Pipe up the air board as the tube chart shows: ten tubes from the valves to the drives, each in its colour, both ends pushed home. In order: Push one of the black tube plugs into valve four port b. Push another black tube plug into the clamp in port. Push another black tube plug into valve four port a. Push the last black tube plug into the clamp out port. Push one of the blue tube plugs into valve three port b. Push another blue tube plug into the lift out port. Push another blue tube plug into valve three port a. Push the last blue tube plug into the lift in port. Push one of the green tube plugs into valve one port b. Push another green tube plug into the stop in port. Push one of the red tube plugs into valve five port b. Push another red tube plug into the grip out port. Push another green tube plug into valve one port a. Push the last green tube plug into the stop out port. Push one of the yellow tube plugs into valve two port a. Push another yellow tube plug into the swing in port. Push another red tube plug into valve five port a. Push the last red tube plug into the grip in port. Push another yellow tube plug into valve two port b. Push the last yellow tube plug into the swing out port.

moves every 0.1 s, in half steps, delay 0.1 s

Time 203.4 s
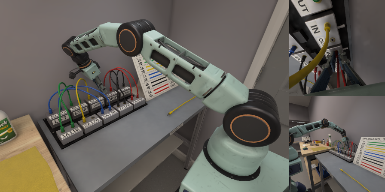C531 R446604442530590532429498571011e495521372

R504514499
R502504499
R502500499
R502496499
R502494499
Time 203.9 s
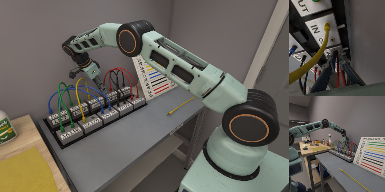C531 R446604443530590531430499571011e495522372

hold
hold
R500498498500500500500
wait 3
R500500500500500500500
hold
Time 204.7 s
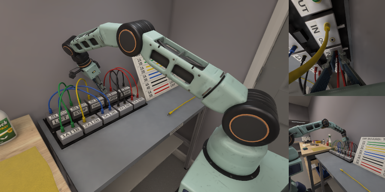C531 R446604443530590531430499571011e495521372

hold
hold
R500500500500500500510
R500500500500500500509
hold
hold
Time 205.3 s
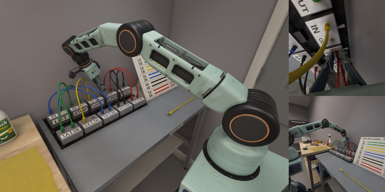C531 R446604443530590531430499571020e495521372

R499494498
R491474486498500500500
R488454471496498501500
R499438452492496508500
R519432443484494515500
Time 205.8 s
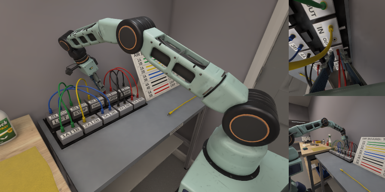C531 R444598438528591529429500570020e496519371

R542428434477490519500
R563434432472488524500
R579444432467490527500
R590454439460490530500
R599472455456494531500
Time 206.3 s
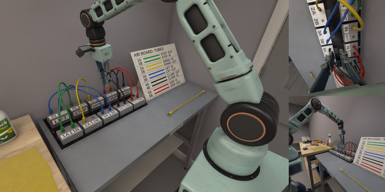C531 R460581420505600508423499563020e519487364

R607492473456498531500
R608514494456500531500
R609530509458504529500
R607542518463506526500
R604548522466506525500
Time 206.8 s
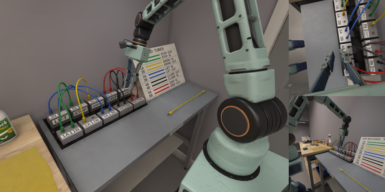C531 R489583416476593471423500563020e546477369

R603550524468504523500
R605552526470504522500e564552578
R603552524472504522500
R601552523474506523500
R599552523475506521500
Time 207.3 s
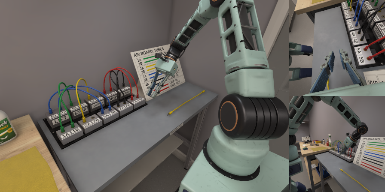C531 R517597422455574449425501566020e563489389

R601552523475504521500
R597550524477504521500
R587546522479506520500
R574540517484504517500
R555530513487502513500
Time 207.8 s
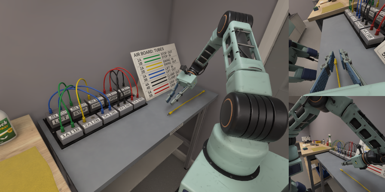C531 R543611428440550438428501570020e581514405

R527516506492502506500
hold
hold
hold
R499502498
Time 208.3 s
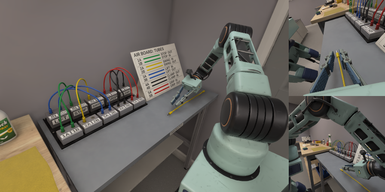C531 R548613429437545436429501570020e587524409

R490516490500494500500
R484530482500490500500
R482532481500492500500
R488524483500496500500
R493518488
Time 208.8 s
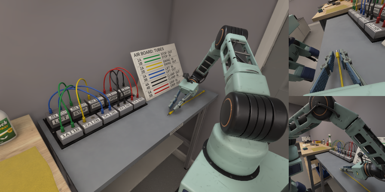C531 R545619426441545433425501567020e585526410

R494514492
R495510495
R495508495
hold
hold
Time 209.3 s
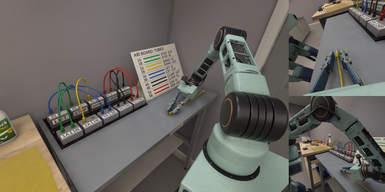C531 R544622424441545433425501566020e584527410

R500500500500500500480
hold
hold
hold
hold
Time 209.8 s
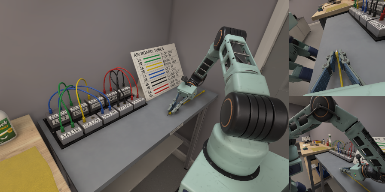C531 R544622423441545433425501566011e584527411

hold
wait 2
R494480492510500492500
R484460482521500482500
R469456464529498474500
R458462451534498469500e449358420
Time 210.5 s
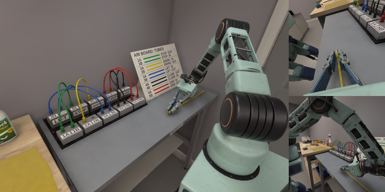C531 R542618422444553436425501567011e581516407

R447470436539498464500e436356397
R439474426544500459500e422364375
R436480422545500457500e421384361
R436482420544500459500
R436484424542498462500
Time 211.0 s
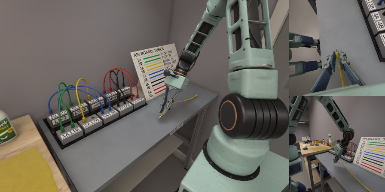C531 R527610405469588464426501567011e563480378

R435486427539498464500
R434488431536498467500
R431490435535496471500
R427490436533492473500
R419490434533488473500
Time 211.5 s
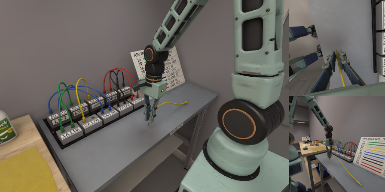C531 R508607386500600500424501565011e548469348

R408490436535482473500
R400490444536474478500
R393490455531466482500
R391490473523456489500
R392490496517448496500
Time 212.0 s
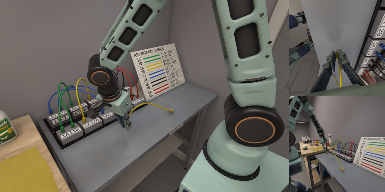C531 R482603370519592533412501548011e527474338

R399490518510442500500e472516504
R409492537504440501500
R422494554500440502500
R435494561497442503500
R453496561498450501500
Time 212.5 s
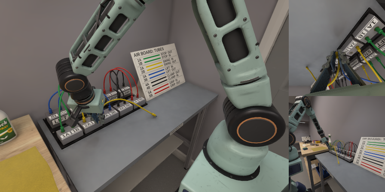C531 R456601376500588547400501498011e519478339

R467500556500462502500
R477504546500472502500
R483504537500480502500
R485506527500488500500
R490506518500494500500
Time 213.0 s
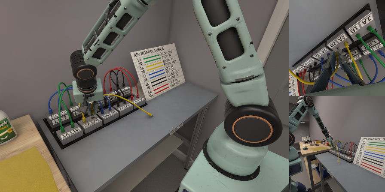C531 R447601390484589543406500465011e521479347

R494504509
hold
hold
hold
hold
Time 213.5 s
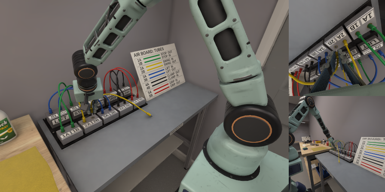C531 R445602392483589542407500462011e520480348

R500510500
R500520500
R502520500
R502512500
R500510500
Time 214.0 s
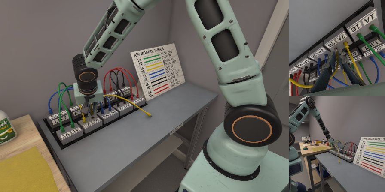C531 R445605392483589542407500462011e518481348

R500510500
R500512500
R502510499
hold
R502508500500500498500
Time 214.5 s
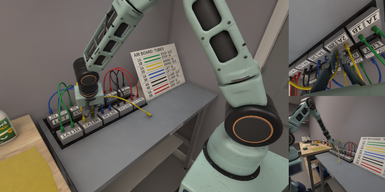C531 R445607392483589543407500462011e517482348

hold
R502506500
R502506500
R502510499
R502516499
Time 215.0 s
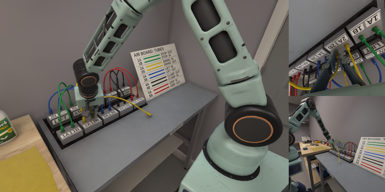C531 R445608392483589543407500462011e516482348

R504520499
R504526499
R504526499
R504524499
hold
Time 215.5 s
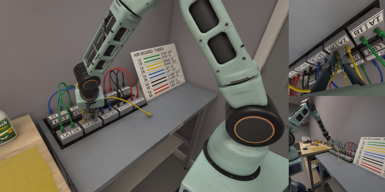C531 R445610392482588544407500462011e514483347

hold
R504512499
R502506500
R502500500
R502498500
